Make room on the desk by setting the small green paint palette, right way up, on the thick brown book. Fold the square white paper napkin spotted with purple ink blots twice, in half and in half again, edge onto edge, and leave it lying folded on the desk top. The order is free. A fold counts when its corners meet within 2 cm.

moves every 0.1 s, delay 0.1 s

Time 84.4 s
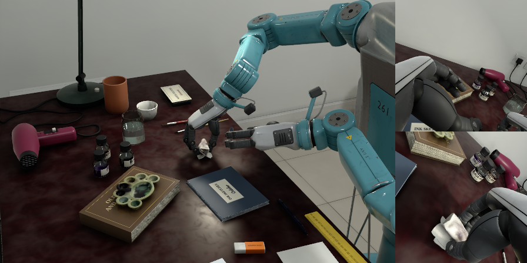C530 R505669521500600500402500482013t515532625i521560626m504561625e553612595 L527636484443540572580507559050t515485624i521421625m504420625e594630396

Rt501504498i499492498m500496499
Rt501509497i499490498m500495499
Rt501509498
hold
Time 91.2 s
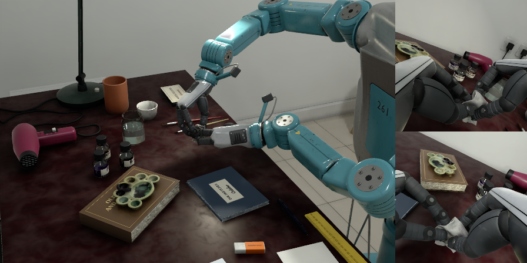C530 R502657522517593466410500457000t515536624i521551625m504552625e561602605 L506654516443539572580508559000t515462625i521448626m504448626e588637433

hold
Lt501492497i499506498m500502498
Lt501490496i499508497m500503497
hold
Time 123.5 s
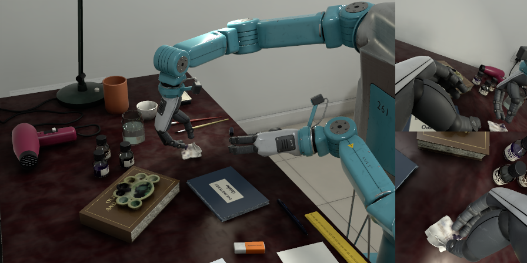C530 R494661520555580524427560468017t515531624i521563626m504563626e535607569 L529641487443539572580508559044t515483624i522424625m504424625e598637399

R500510502
R501510503
R502509504
R503508503
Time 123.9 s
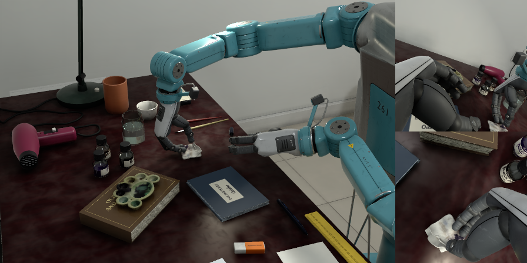C530 R494664521556579525428561467017t515531624i521563626m504563626e535608569 L529641487443539572580508559044t515483624i522424625m504424625e598637399

R502506503500500501500
R502504503498500506500
R503503503495500511500i500501500
R504502503494500513500m500501500
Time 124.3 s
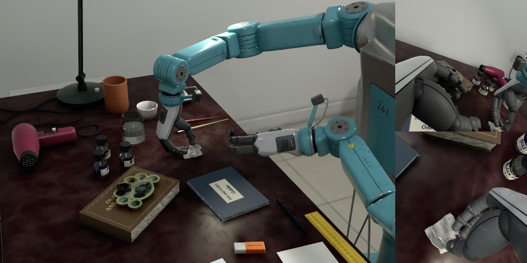C530 R495667522551583523424556466015t515531624i521561625m504562625e538609574 L529641487443539572580508559044t515483624i522424625m504424625e598637399

R504502503494500514500
R504502502493500514500i500503500
R504503502493500514500i500504501m500502501
R504503502493500514500
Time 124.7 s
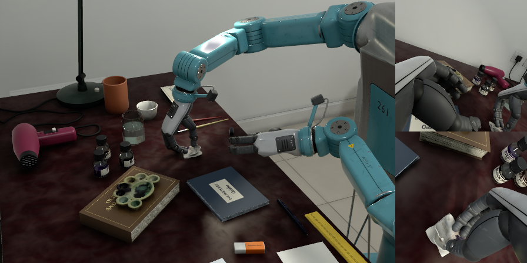C530 R496667522533593515415536461015t515531624i521561624m504561625e544610585 L529641487443539572580508559044t515483624i522424625m504424625e598637399

R503503502494500514500m500503501
R503504502494500514500i501505501
R503504502493500514500m500503501
R504504502493500514500
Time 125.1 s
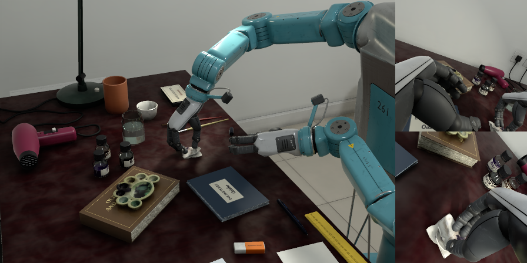C530 R496668522512599506410514459015t515531624i521561625m504562625e550609593 L529641487443539572580508559044t515483624i522424625m504424625e598637399

R503505501494500514500i500505502m500503502
R503505501495500510500
R502505501497500506500
hold
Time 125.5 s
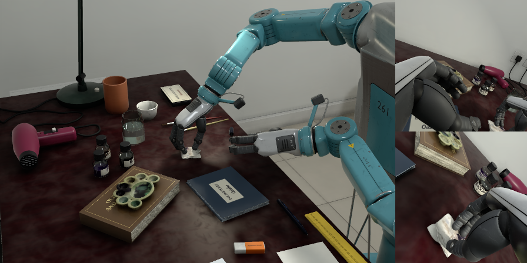C530 R497668523495600498409495459017t515532624i521564626m504564626e555609598 L529641487443539572580508559044t515483624i522424625m504424625e598637399

R500506500i500501500
Rt500498501m500501500
R500504500
R500496500m500501500
R499488500i500499500m500499500
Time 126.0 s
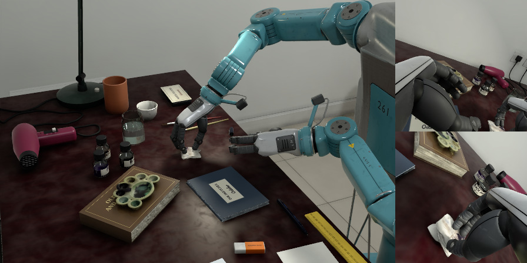C530 R497668523494600498409494459017t515532624i521565626m504564626e555609598 L529641487443539572580508559044t515483624i522424625m504424625e598637399

R497482500501502498500
R496483501502504494500
R493487501503507491500t500501500i500499500e488495490
R492490501504508489500
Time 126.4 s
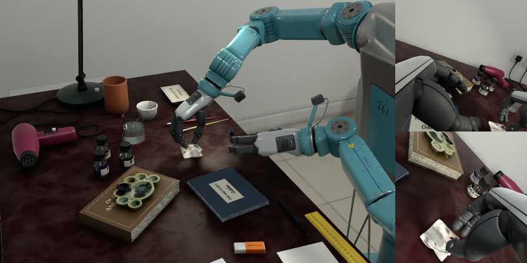C530 R496662523500600500407500462018t515530625i521564626m504563626e552607596 L529641487443539572580508559044t515483624i522424625m504424625e598637399

R493492501504507490500
R495494501503505493500
R497497500502503496500
R499499500
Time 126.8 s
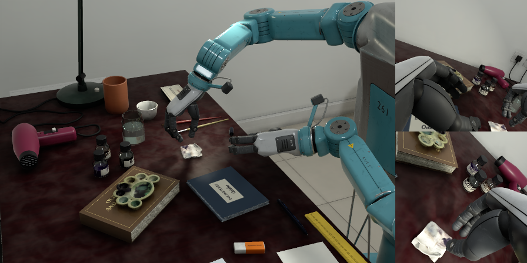C530 R494659524512599504405513471016t515531625i521563626m504563626e548606592 L529641487443539572580508559044t515483624i522424625m504424625e598637399

hold
hold
R502490502499500503500t500495500i500504500m500504500 L506496492t500506500i500494500m500494500
R506479505498500505500t500490500i500510500m500510500 L512492483t500511500i500489500m500489500
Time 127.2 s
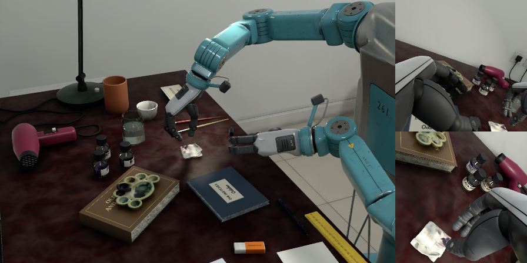C530 R494658524513599504405514472017t515531625i521563626m504563626e549606592 L529641486443539572580508559045t515483624i522424625m504423625e599637398

R511474509498501505500t500485500i500514500m500514500 L516490477t500516500i499484500m500485500e511493478
R516477512498502505500t500483500i500516500m500515500 L516490476t500517500i499483500m500483500e512491477
R519481515499502504500t500482499i500517499m500517499 L516490476499500499500t500515500i500486500m500483500e513491477
R522483516499502503500t500482499i500517499m500518499 L516489477t500513498i500491499m501486500e514491478
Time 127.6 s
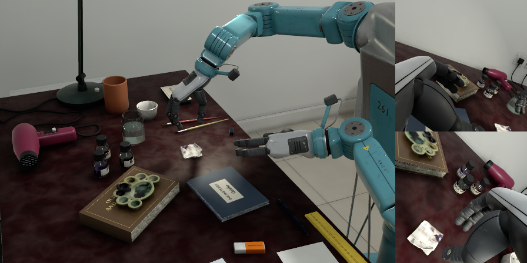C530 R499648528505600501404505473051t515514625i521580626m504580626e555601600 L535637477443540572580508559083t515502625i521404626m504404625e604634388

R523485516499502503500t500483500i500518500m500518500 L513491482500500500500i500494499e512493482
R523486516499502502500t500483499i500516499m500518500 L509494487i500495499m500497500e509495487
R518489514499502502500t500488499 L505497493t500502500
R513492510i500504499
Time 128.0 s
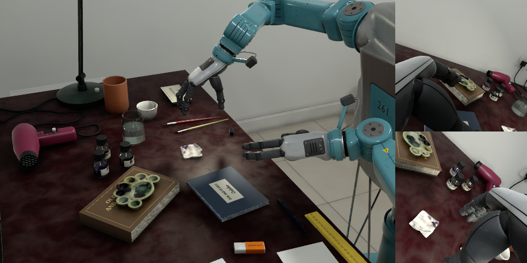C530 R508642534500600500403500476096t515491624i521603625m504603626e564595608 L541633470443540572580508559096t515511623i521394624m504394625e608632382

R507496505
hold
R500500500
hold
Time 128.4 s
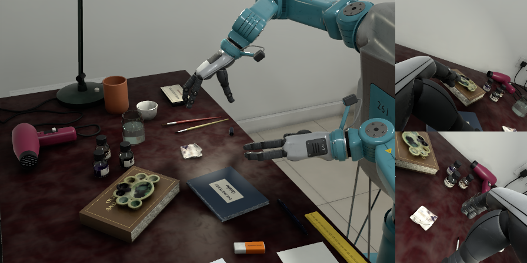C530 R510640536500600499403500477096t515488623i521606624m504606625e566593609 L541633470443540572580508559096t515512623i521394624m504394625e608632382

hold
hold
hold
hold
